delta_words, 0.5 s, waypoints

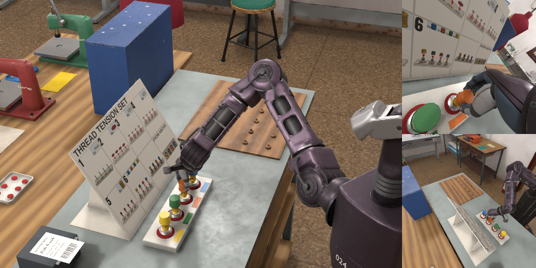R -66 1045 1273, 0 100 0, -28 0 96, 23, tips 10 20 105, 20 57 106, 5 56 105, -9 35 48, -18 34 43. Base. Camera 1127, -1 57 82, 100 2 0

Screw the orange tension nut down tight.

R left 2 down 1 near 1 cw 1 open 24t502488500i500512500m500514500r500499505l500499503 B500500500
